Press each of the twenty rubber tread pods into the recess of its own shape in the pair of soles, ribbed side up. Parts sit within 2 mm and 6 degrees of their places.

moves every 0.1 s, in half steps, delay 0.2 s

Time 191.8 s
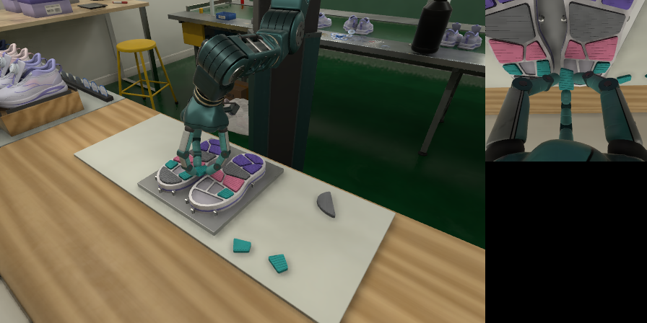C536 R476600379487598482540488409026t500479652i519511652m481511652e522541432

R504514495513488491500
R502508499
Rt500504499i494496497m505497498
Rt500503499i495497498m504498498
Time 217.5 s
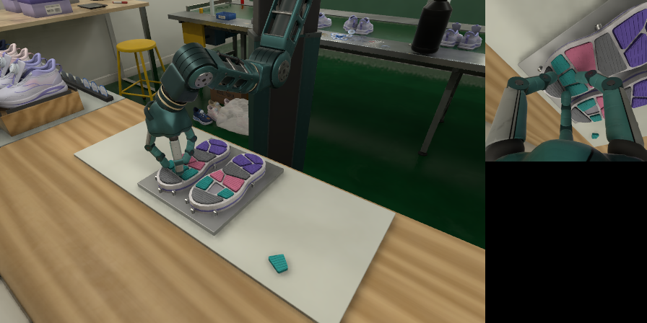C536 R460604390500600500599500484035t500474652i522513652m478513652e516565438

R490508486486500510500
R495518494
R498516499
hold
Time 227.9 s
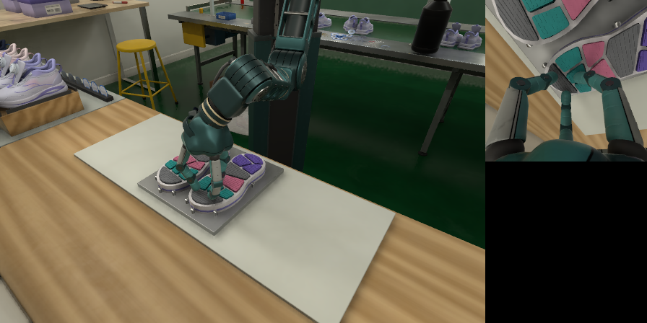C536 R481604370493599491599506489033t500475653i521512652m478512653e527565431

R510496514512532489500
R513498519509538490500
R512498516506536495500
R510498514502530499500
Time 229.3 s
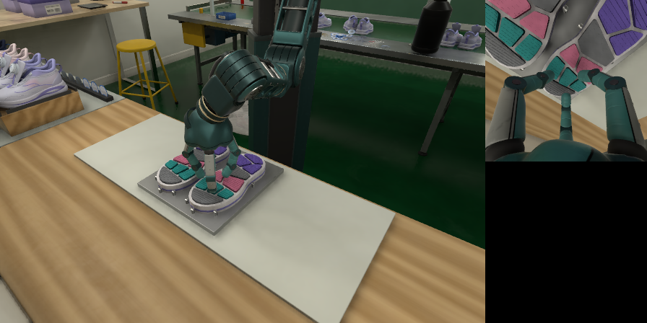C536 R483602374499600500589500454045t500469653i527515653m473515653e524560425

hold
hold
hold
R499512502
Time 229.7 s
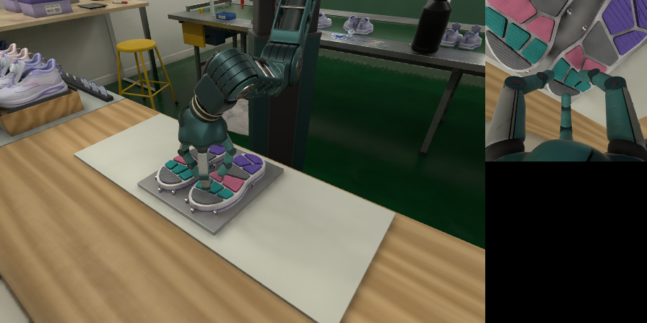C536 R481601375500600500588500452045t500469653i527515653m473515653e522559425

R499520502
R499520502
R500512500499500502500
R501506504
R502500507
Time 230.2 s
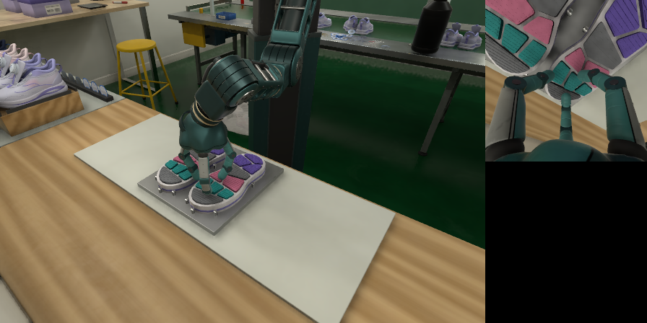C536 R481604375500600500588500452045t500469653i527515653m473515653e523560426

R503500511
R501500511
hold
hold
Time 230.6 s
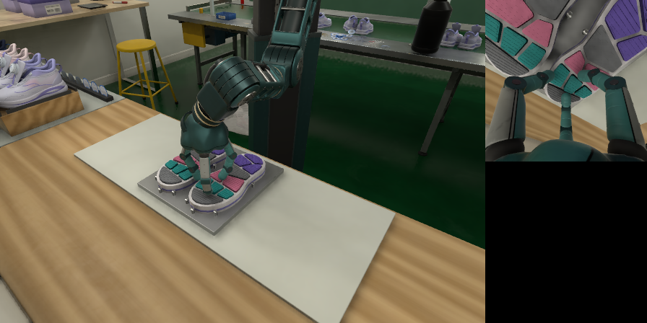C536 R481605377500600500588500452045t500469653i526515653m473515653e523561427

R502494501
R501488496499500502500
R491488474495500511500
R481494452488500517500
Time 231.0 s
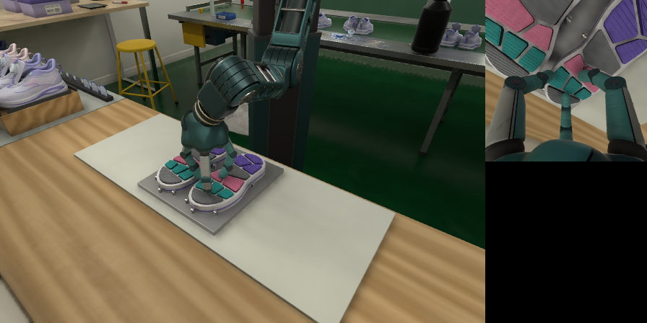C536 R481605378500600500588500452045t500469653i526515653m473515653e523561428

R487506460491500514500
R495516484496500507500
R499514498
R499508502
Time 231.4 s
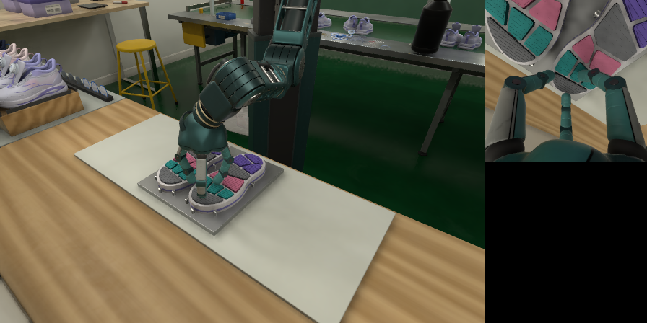C536 R478604371491599495587505452045t500469653i526515653m473515653e524560425

hold
Rt500500499
R498504499
R498494499
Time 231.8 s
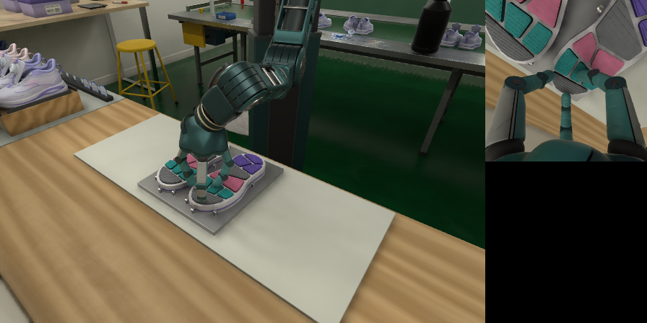C536 R478604371490599494587506452044t500469653i526515652m473515653e524560425

R495482503i501501502
R481482521501506498500i500500501
R461492545502514494500
R440500572503520490500i499500499
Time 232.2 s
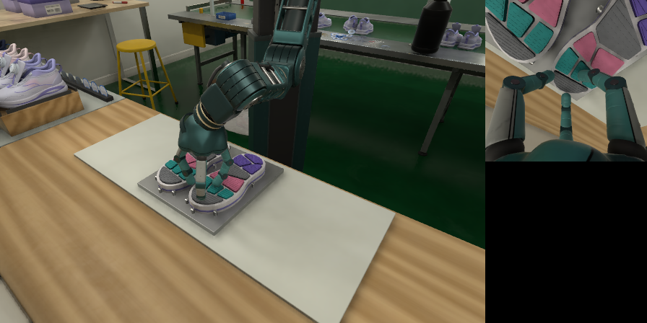C536 R478603370490599494587506452045t500469652i527515653m473515653e524560425

R424500590505526489500
R415498599505530489500
R415496599504532493500
R415494599504532495500
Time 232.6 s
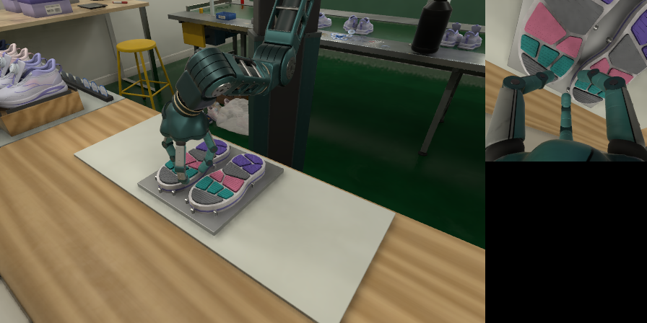C536 R467602384495600497580502440044t500469652i526515652m473515653e517560430

R415490599503532497500t500497500i503502500m497501500
R415486601501532498500t500491500i508505500m493504500
R414482603500532500500t500486500i512507500m488507500
R415478601501530502500t500486500i513507500m487507500
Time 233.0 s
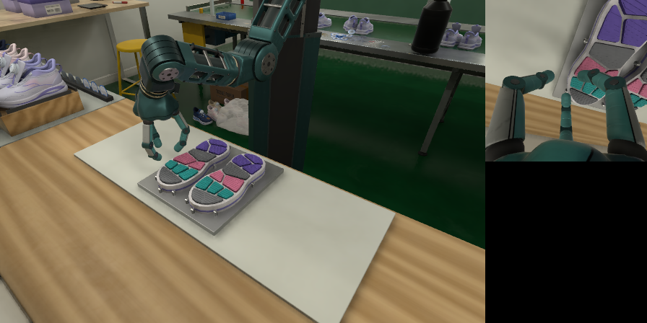C536 R449601405500600500564500424045t500469652i527515652m473516653e506559436

R415472599501530502500
R416464596502528501500
R422456589500526500500
R438448571500520500500
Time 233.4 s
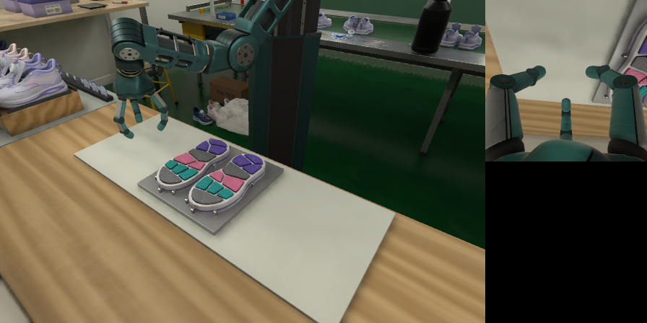C536 R431596426500600500546500411076t500453652i540523652m460523653e494555444

R460448548502512501500
R480464523501506502500
hold
hold
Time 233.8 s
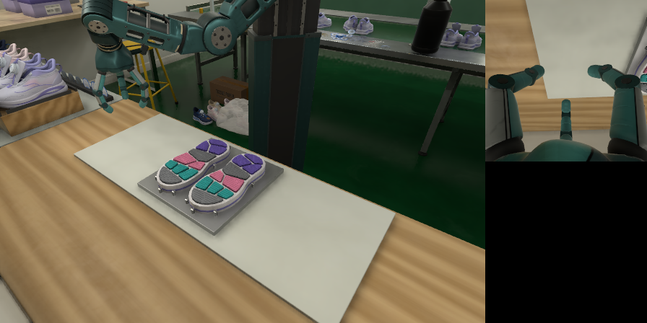C536 R418586441501600500532500405079t500452652i541524652m458524653e483546449

hold
R500500500
hold
hold
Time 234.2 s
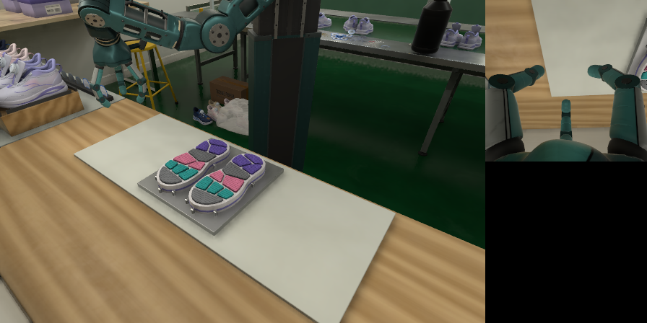C536 R417585442499600500531500405079t500452652i541524652m458524653e482545449

hold
hold
hold
hold
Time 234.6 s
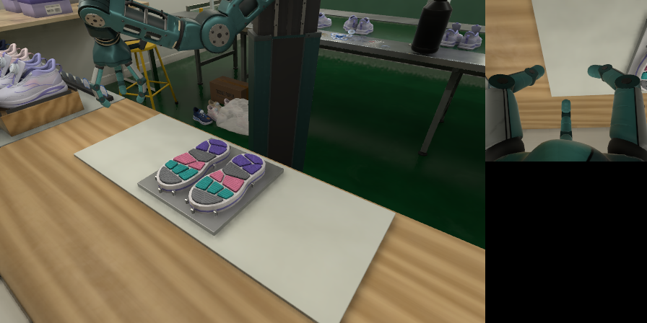C536 R417585442499600500532500405079t500452652i541524652m458524653e482545449

hold
hold
hold
hold
